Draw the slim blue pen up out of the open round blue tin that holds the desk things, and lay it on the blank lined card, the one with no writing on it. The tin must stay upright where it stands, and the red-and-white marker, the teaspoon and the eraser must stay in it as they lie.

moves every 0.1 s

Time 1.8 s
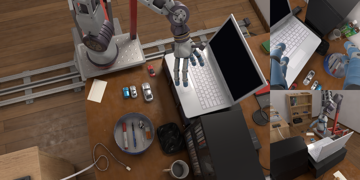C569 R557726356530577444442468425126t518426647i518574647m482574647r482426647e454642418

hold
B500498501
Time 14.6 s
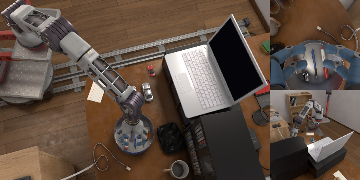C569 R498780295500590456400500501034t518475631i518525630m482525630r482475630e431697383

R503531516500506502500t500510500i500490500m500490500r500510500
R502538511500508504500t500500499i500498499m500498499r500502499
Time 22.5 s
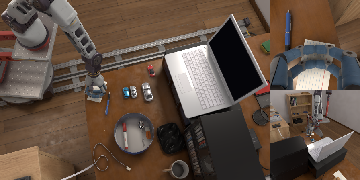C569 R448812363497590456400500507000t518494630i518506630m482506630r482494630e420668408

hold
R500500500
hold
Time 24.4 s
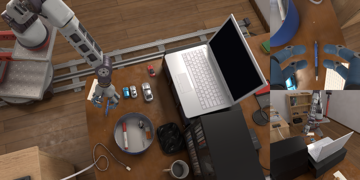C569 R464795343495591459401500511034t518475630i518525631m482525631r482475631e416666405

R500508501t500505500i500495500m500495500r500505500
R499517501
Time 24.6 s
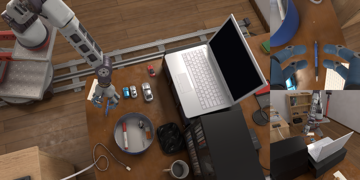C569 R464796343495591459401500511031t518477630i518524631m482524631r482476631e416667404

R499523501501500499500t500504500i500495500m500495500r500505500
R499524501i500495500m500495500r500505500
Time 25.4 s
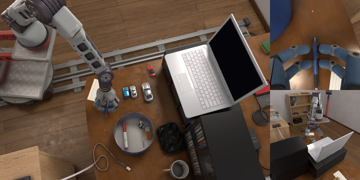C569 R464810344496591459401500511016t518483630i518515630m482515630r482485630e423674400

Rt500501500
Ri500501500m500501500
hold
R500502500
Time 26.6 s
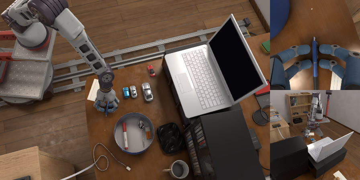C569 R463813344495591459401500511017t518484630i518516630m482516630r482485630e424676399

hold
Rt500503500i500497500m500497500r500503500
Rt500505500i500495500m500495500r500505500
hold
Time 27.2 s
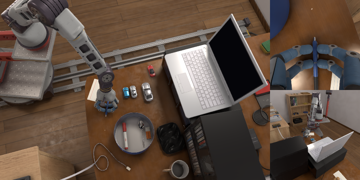C569 R463813344495591459401500511008t518488630i518512630m482512630r482489630e424676399

Rt500503500i500495500m500495500r500505500
Rt500504500i500495500m500501500r500499500
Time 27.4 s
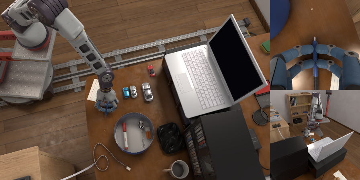C569 R463813344495591459401500511003t518490630i518509630m482511631r482490631e424676399

Rt500504500i500496500r500499499
R500500500t500504500i500497500
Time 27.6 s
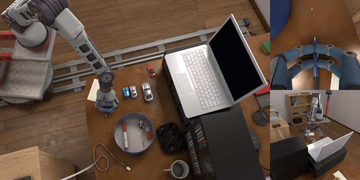C569 R463813344495591459401500511000t518493631i518506631m482511631r482489631e424676399

R500497500t500500499i500498498m500496498r500504498
R500493500t500501498i500495496m500493497r500507497
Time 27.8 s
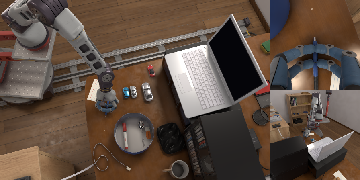C569 R463812344495591459401500511000t518493631i518506631m482511631r482490630e424676399

R500490500t500503497i500493496m500491497r500509497
R500487500
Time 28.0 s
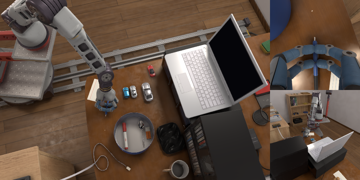C569 R463810344495591459401500511000t518493630i518505630m482511631r482490631e423674400

R500485500m500492496r500508496
R500485500
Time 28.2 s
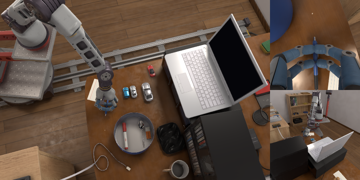C569 R463807344495591458401500511000t518493630i518505630m482511632r482491631e421672401

R500488500
R500492500
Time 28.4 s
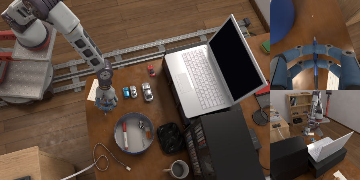C569 R463804344495591459401500511000t518493630i518505630m482511632r482491631e420671402

hold
hold
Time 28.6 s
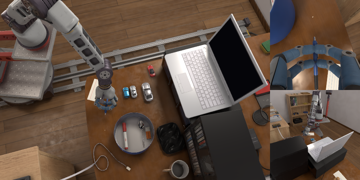C569 R463803344495591459401500511000t518493630i518505630m482511632r482491631e420670402

hold
R493500508
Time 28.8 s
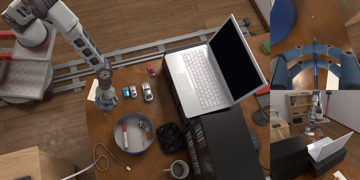C569 R463803344495591459401500511000t518493630i518505630m482511632r482491631e420670402

R486500517500501500500
R479500525501502500500
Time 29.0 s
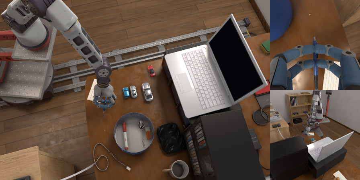C569 R460803347495591458401500512000t518493630i518505630m482511632r482491631e418669404

R476501530501503500500
R475500531500503500500
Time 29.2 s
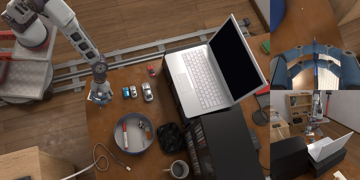C569 R455803354494591459401500514000t518493630i518505630m482511632r482491631e417666407

R477502528500503500500
R483509521
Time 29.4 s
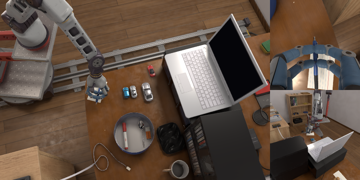C569 R450803360494591459401500516000t518493630i518505630m482511632r482491631e415664410

R489516513
R495520506
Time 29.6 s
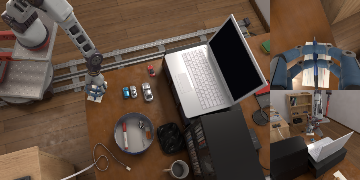C569 R448806362493591459401500516000t518493630i518505630m482511632r482491631e416664410

R498517502
R500513500
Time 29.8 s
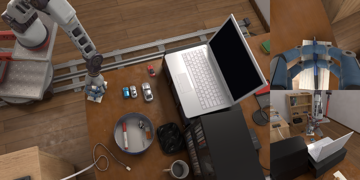C569 R447811363493591459401500516000t518493630i518505630m482511632r482491631e419667409

R500509500
hold
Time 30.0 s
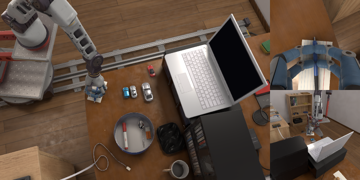C569 R447812363493591459401500516000t518493630i518505630m482511631r482490631e420668408

hold
hold
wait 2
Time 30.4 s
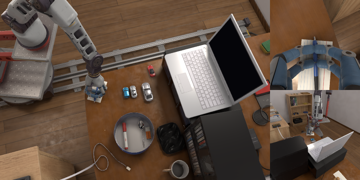C569 R447813364493591459401500516000t518493630i518505630m482511631r482490631e420668408

hold
Ri500495497
R500500499t500497504i500504504m500500503r500500503
Rt500479513i500522512m500517511r500482511
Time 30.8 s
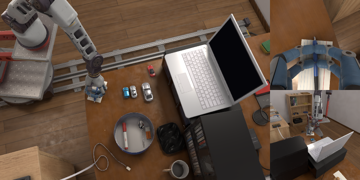C569 R447812363493591459401500516000t518492631i518505631m482511631r482490631e420668408

R500499500t500468514i500532513m500526512r500473512
R500497500t500470510i500533511m500534512r500466512
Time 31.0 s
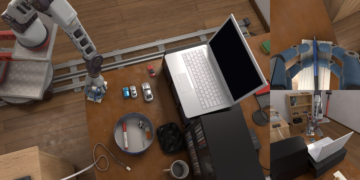C569 R447811364493591459401500516031t518475642i518522641m482516637r482483637e419667408

R500497499m500536509r500464509
R500491499m500534506r500467506
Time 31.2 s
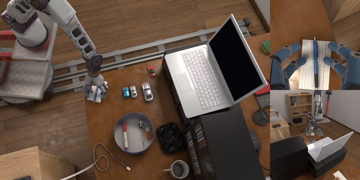C569 R447810364494591460401500516059t518461645i518537645m482527641r482471642e418666409

R500483499m500529502r500474501
R499469500m500510500r500498500
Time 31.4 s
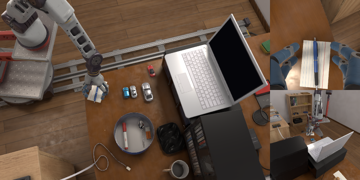C569 R447807363493591460401500516068t518458646i518542646m482554646r482446646e416664410

R497458502t500499500m500492500r500510499
R493453506m500487500r500513500
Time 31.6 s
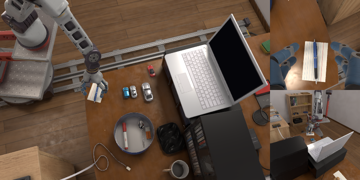C569 R447798364493591459401500516069t518458645i518543646m482554646r482449646e410659414

R489453510m500489500
R487458512
